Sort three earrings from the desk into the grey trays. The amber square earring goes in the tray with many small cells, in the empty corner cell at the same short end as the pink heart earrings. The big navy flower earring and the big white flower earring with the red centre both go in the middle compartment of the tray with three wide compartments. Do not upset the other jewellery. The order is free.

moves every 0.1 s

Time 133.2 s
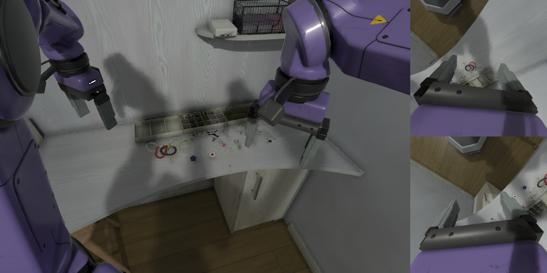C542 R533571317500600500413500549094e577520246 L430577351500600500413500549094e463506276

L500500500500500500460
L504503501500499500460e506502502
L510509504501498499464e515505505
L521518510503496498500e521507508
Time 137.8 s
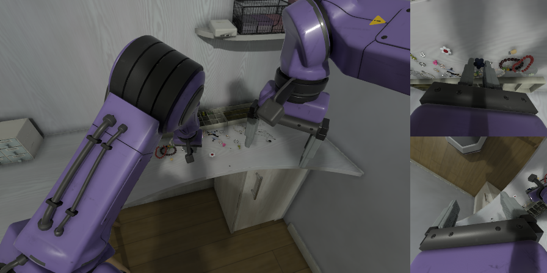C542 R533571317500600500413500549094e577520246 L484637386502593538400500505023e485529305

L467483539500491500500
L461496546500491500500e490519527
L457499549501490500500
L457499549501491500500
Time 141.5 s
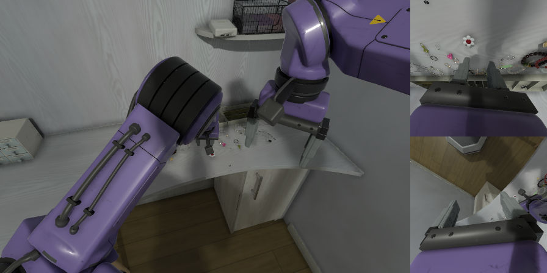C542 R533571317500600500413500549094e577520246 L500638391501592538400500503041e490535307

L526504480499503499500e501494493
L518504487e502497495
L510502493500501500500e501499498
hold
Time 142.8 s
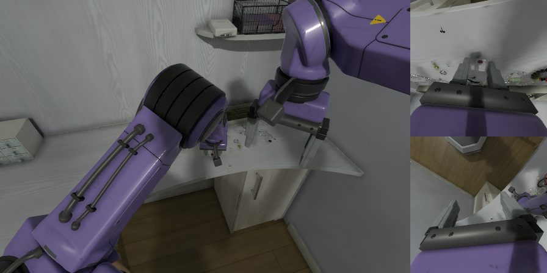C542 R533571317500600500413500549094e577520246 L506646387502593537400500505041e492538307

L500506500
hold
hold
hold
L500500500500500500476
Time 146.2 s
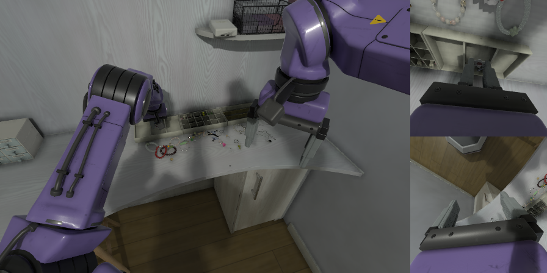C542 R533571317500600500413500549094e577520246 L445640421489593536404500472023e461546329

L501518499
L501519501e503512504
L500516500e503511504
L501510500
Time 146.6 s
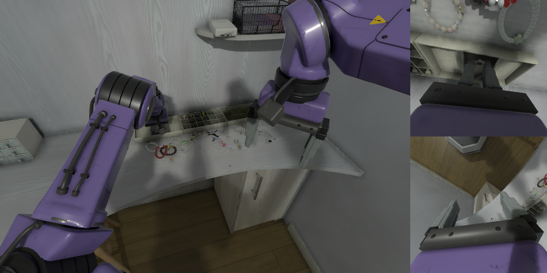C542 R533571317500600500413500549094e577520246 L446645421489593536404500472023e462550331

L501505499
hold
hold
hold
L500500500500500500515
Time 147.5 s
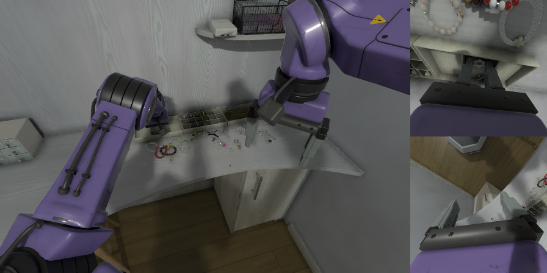C542 R533571317500600500413500549094e577520246 L446647421489593536404500472030e462551331

L501487500
L503475495500497500500
L506465486500492500500
L512464473500487500500
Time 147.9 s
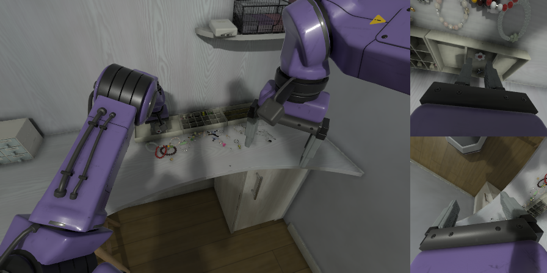C542 R533571317500600500413500549094e577520246 L447638418488593536405500468030e464546328

L519474460500484500500
L524487449500483500500
L526495444500482500500
L526499442499482500500
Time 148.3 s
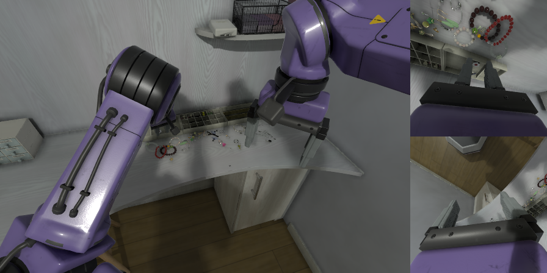C542 R533571317500600500413500549094e577520246 L455633401481592533414501449030e476535317

L526501443499482500500
L524504448499484500500e534492465
L521509456499486500500e523494473
L516513468499490500500e512497485
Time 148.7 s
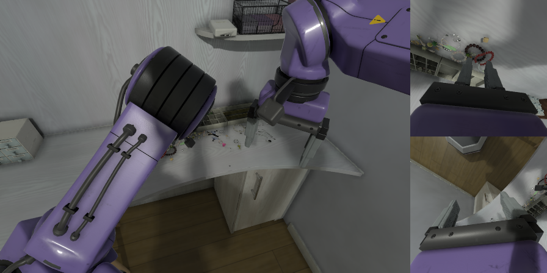C542 R533571317500600500413500549094e576520246 L463634385476593529425501434030e488532305

L509515481e504500496
L504512492e500501501
Le498501503
hold
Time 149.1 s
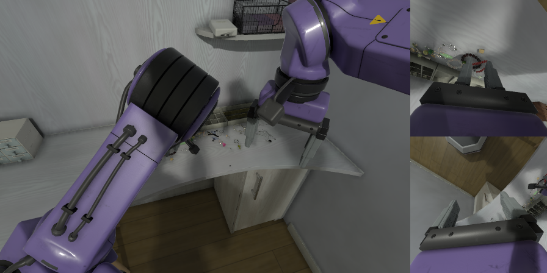C542 R533571317500600500413500549094e577520246 L465638381475593528427500432030e489532304

hold
hold
L500500500
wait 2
L499507499e497501504
L498514498e495503508
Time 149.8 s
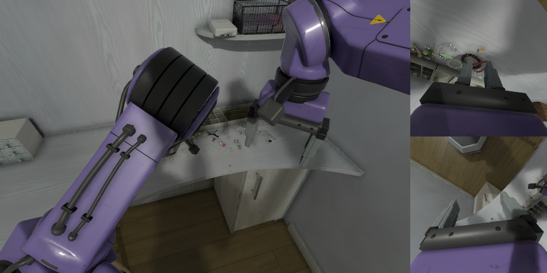C542 R533571317500600500413500549094e577520246 L465638381475593528427500432030e489532305

L498520498e496507511
L498522500e498510512
L499518500e500509509
L499512500
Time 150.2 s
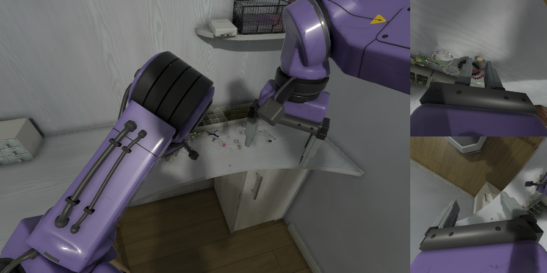C542 R533571317500600500413500549094e577520246 L464645381475593527427500432030e488535308

L500506500
hold
hold
hold
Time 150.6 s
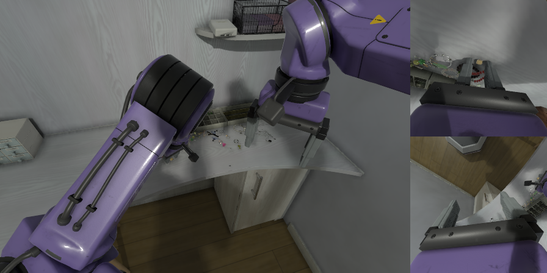C542 R533571317500600500413500549094e577520246 L464647381475593527427500432030e488536309

L500499500500499500478
hold
hold
L500500499
L500499499
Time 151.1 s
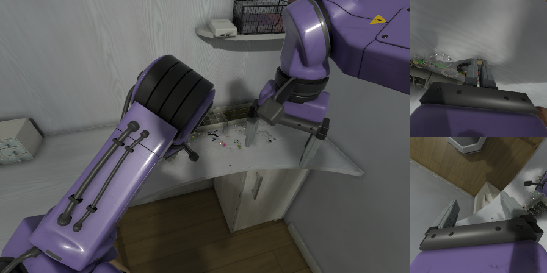C542 R533571317500600500413500549094e577520246 L464647381474593527427500431011e488536309

L500491500500501500496
L500481502500502500500
L503468512500507500500
L508462525500511500500
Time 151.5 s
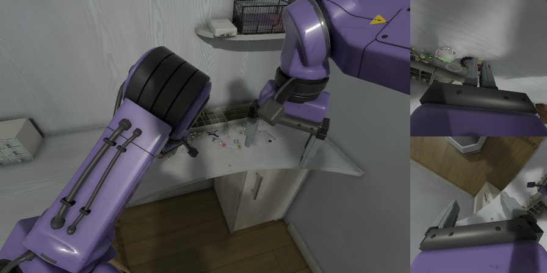C542 R533571317500600500413500549094e577520246 L465640383476593528424500435011e487532307

L513469541500515500500
L517482553500516500500
L517492561500517500500
L517495565501517500500
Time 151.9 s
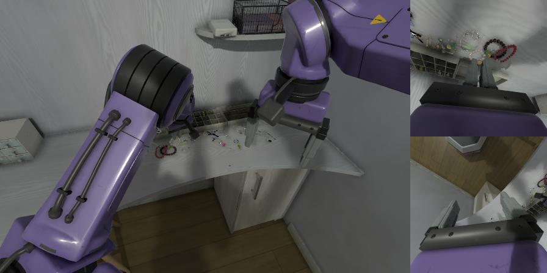C542 R533571317500600500413500549094e577520246 L470633401481593532413499451011e481534313

L517495565501517500500
L517496563501517500500
L515501555501515500500
L512506545501512499500
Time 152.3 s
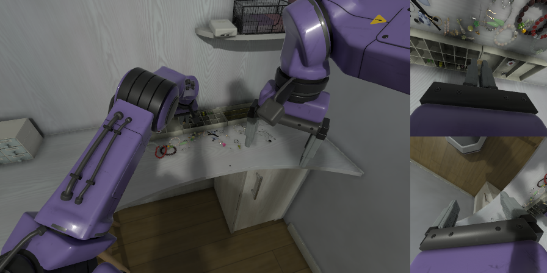C542 R533571317500600500413500549094e577520246 L475632422487593535405499468011e474546325

L508512529
L505514515501504499500
L503511505
hold
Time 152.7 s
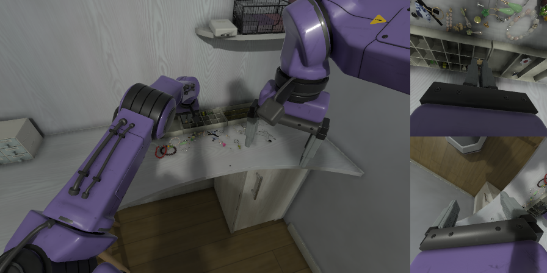C542 R533571317500600500413500549094e577520246 L477636427490593536404500473011e471556330

hold
hold
hold
L502506499500499500500
L503512498
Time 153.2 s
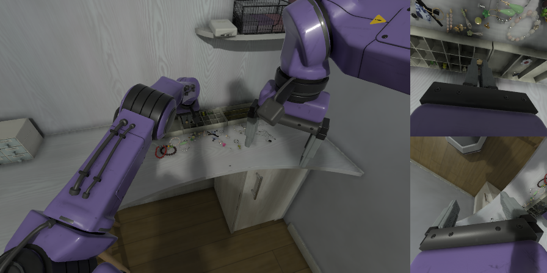C542 R533571317500600500413500549094e577520246 L477638427490593536404500472011e471556330

L503516498
L502513499
L501509499
hold
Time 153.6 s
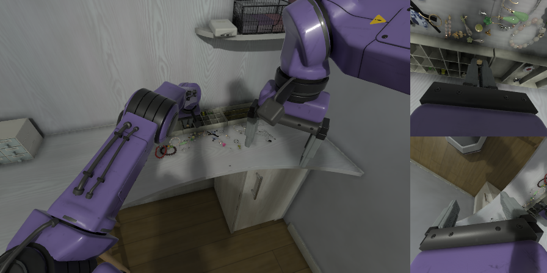C542 R533571317500600500413500549094e577520246 L478642427490593536404500472011e472559331

hold
hold
hold
L500500500500500500514
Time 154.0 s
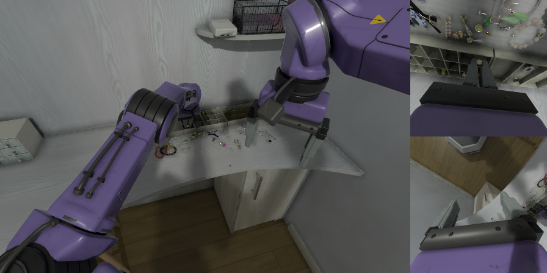C542 R533571317500600500413500549094e577520246 L478642427490593536404500472012e472559331

L500500500500500500505
L500500499
L500496499
L500489499
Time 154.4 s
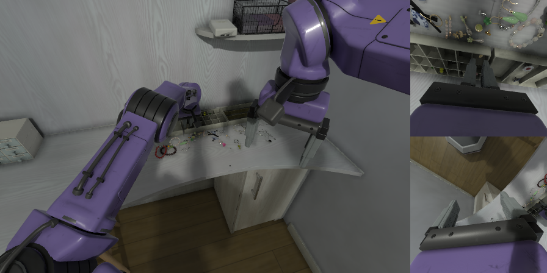C542 R533571317500600500413500549094e577520246 L478641426490593536404500472016e472558330

L501479499
L501474499
L501477500
L500485500
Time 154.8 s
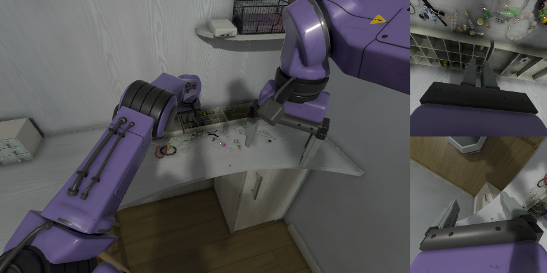C542 R533571317500600500413500549094e577520246 L478633426490593536404500472016e472554329

L500492501
hold
hold
hold
hold
